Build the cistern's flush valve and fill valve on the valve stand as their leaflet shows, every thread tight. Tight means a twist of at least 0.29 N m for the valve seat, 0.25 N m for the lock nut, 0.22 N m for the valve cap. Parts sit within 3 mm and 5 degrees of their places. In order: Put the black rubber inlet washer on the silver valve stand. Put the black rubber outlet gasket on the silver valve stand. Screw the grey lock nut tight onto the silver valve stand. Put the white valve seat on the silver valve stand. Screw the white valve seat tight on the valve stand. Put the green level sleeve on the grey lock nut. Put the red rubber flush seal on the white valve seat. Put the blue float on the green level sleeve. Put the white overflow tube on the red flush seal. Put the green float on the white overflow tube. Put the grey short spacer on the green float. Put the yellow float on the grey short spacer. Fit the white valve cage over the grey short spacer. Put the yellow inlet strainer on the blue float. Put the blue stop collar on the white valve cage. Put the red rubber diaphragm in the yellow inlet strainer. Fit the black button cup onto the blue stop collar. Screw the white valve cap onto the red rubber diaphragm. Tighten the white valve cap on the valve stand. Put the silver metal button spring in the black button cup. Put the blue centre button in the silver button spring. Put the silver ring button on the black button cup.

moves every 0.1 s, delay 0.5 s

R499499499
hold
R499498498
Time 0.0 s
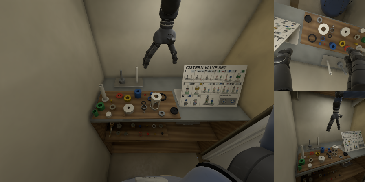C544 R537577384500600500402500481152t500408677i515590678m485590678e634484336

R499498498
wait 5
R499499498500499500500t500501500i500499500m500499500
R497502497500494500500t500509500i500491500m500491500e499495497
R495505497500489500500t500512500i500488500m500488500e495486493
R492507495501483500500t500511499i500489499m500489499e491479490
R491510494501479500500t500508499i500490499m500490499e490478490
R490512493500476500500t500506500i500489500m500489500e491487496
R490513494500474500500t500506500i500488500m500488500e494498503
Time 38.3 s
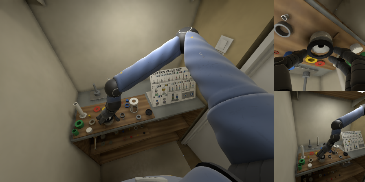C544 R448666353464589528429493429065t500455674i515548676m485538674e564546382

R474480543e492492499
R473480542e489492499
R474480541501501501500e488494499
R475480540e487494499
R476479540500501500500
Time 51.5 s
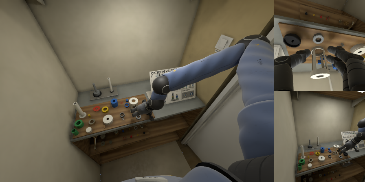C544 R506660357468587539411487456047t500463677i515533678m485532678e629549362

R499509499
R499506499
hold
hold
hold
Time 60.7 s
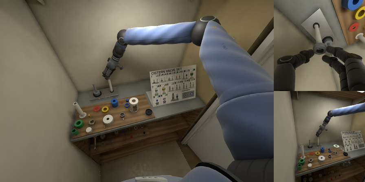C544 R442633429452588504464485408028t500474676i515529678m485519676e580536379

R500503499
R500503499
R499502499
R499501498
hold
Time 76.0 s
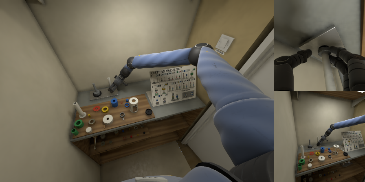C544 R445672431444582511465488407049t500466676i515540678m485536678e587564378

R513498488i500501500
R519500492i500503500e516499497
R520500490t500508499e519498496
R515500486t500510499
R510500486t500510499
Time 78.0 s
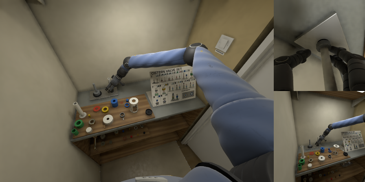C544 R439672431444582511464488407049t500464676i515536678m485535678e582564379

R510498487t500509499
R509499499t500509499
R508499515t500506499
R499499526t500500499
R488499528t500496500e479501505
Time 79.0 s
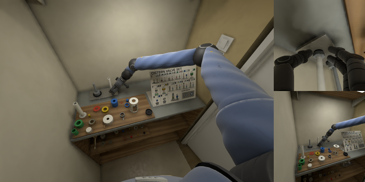C544 R448672427444582512464489407043t500469676i515534678m485535678e592564378

R507499483i500490499
R509499485
R503498492i500498500
Ri500502500
Ri500503500
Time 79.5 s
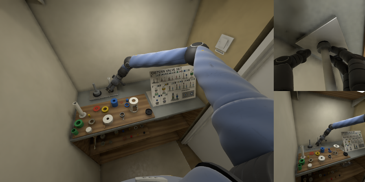C544 R440671433444582511464489407051t500464677i515540679m485535678e582563380

hold
hold
R500498499500500495500t500502500i500499500m500499500
R501498499500499490500t500505499i500496500m500496500
R499498499501499488500t500502500i500499500m500499500
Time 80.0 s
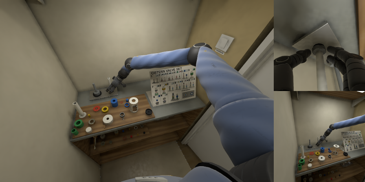C544 R442671428444582512464489407047t500464677i515532678m485535678e586563379

R500499499501500488500m500499500
R500498499501500491500t500499500
Rt500499500e487493502
R500499498500500499500
R500499499
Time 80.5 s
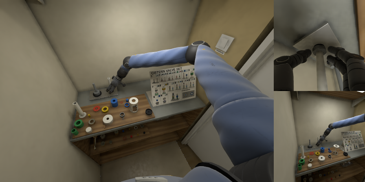C544 R442671428449586512464491407045t500466676i515533678m485534678e581560380

Rt500504500i500497500m500496500
Rt500512500i500489500m500488500
Rm500488500
Rt500508500i500489500m500488500
Rt500506498i500497499m500497499
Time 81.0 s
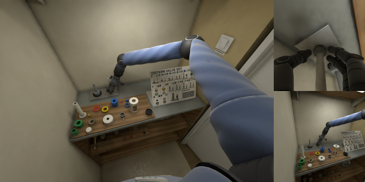C544 R443672428460591512463496407044t500466676i515533678m485533678e574555381

Rt500517493i500489496m500489495
Rt500528487i500481492m500481491
Rt500530486i500478492m500478491
Rt500530487i500477492m500478492
Rm500480493
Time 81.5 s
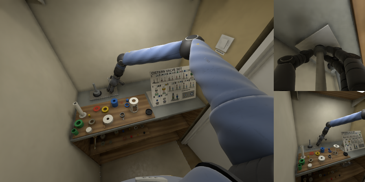C544 R443671428460591512463496407030t500472678i515526679m485524679e574555381

Rm500483495
Rt500530486
hold
hold
R499500498501506499500
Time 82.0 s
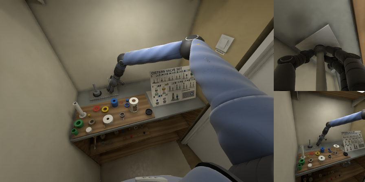C544 R443672428459591512463496407026t500474676i515525678m485520676e574555381

R499500498501512499500
R499500498501514499500
R499500498501515499500
R499500498501515498500
R499500498501515498500
R499500498501512499500
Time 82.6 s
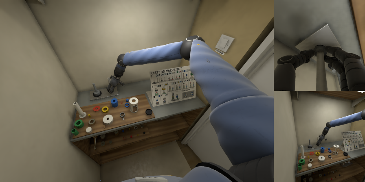C544 R443672428459590514458495409026t500474676i515525678m485521676e574556381

R499500498501508499500e494500502
R500499499500498500500i500476491m500484496
hold
R500499499
R499499499501501498500
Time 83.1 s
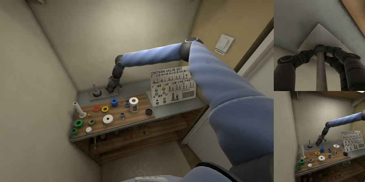C544 R443671428464590523438495422026t500474676i515525678m485520676e574558381

hold
R499499498501502498500
R499499498500506499500
R499499498500509499500
R499499498501510498500
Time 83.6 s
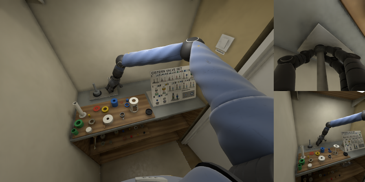C544 R443671428462590522439494421026t500475676i515526678m485520676e575557381

R499499498501509498500
hold
R499499499
hold
hold
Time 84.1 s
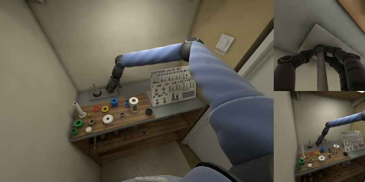C544 R443671428464590525433494426026t500475676i515526678m485520677e574558381

Rt500519493i500485495m500491498
Rt500503499i500497499m500498500
Rt500499500i500501500m500501500
Rt500498500i500502500m500503500
Rt500497499i500503500m500505500
Rt500495500i500506500m500510501
Rt500486500i500515500m500521502
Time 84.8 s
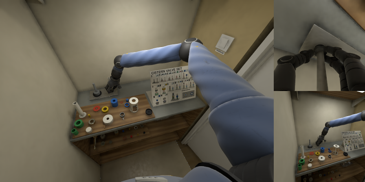C544 R443671428466590526430494429026t500474677i515526678m485520677e573558381

Rt500480500i500522500m500529501
Rt500481500i500518500
Rm500512500
hold
hold
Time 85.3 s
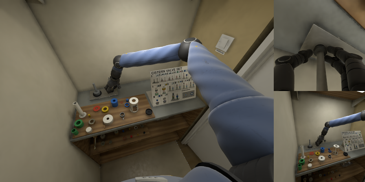C544 R443671428467590527428495430039t500468677i515532678m485527677e572558381

R500496496500499500500
R500491489500496499500
R500485481500491497500
R500482471500486495500
R500481462500482494500
R500483456500479493500
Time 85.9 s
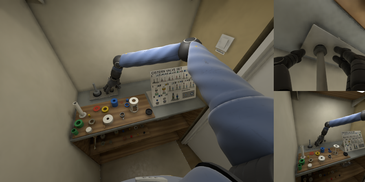C544 R443671428467590527428495430083t500447677i515552678m485552678e572558381

R501484452499477493500e497478499
R502484451499476492500e495475499
R502484451499476492500e491476499
R501486450499476492500
R502491449499475491500
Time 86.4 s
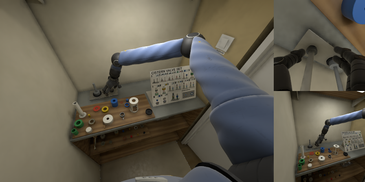C544 R444664416468592521443499418083t500447677i515552678m485552678e573551381

R501493447500475491500
R502495447500476491500e475483499
R503497446500476491500e471482498
R504499448500476491500
R504504451500477491500
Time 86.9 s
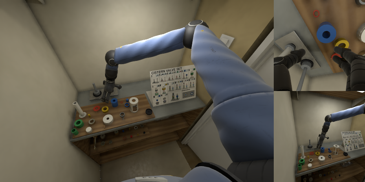C544 R445657390474596509483504402083t500447677i515552678m485552678e570539381

R503509460500481493500
R501516470500486495500
R501520481500490496500
R500517490500494497500
R500511495
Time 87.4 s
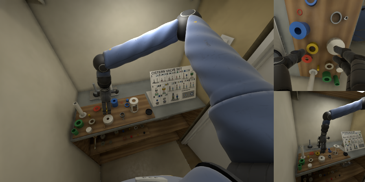C544 R448655363487599501528505404083t500447677i515552678m485552678e557530380

hold
R499500498
R499499499
hold
hold
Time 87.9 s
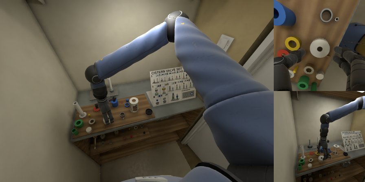C544 R449663349496600500550502414083t500447677i515552678m485552678e546532380

R499507500499499500500e501504501
R500515501
R500518501499500500500
R500516500
R500509499
R499502499
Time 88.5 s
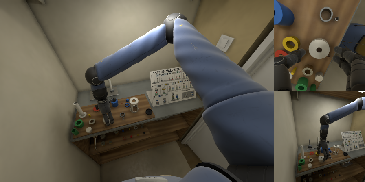C544 R449665349496600500551502414083t500447677i515552678m485552678e545533380

hold
hold
Rt500504500i500496500m500496500
Rt500512500i500488500m500488500
Rt500512500i500488500m500488500
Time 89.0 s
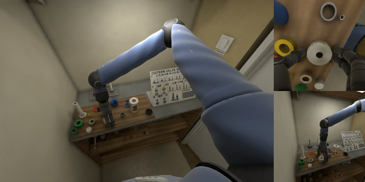C544 R449673349496600498551500414083t500447677i515552678m485552678e545538380

Rt500510500i500489500m500489500
Rt500503499i500498499m500498499
Rt500508498i500495499m500495499
Rt500514497i500491498m500492498
hold
Rt500515497i500488498m500488498
